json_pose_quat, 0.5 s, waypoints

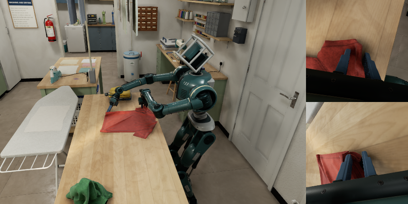R 687 -197 905, 50 49 -71, 0 -82 -57, 23. L 370 -254 904, 0 -47 -88, -100 -7 4, 30. Base. Camera 611 1366 1790, -17 -87 -46, -98 18 2
{"right": {"position": [0.687, -0.197, 0.905], "rotation": [0.289, -0.922, 0.076, -0.248], "gripper": 0.023}, "left": {"position": [0.370, -0.254, 0.904], "rotation": [0.179, 0.711, -0.660, 0.164], "gripper": 0.030}, "base": [0.000, 0.000, 0.000]}

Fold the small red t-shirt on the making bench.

{"right": {"position": [0.674, -0.216, 0.918], "rotation": [0.278, -0.925, 0.076, -0.246], "gripper": 0.031}, "left": {"position": [0.376, -0.253, 0.929], "rotation": [0.181, 0.721, -0.649, 0.162]}}
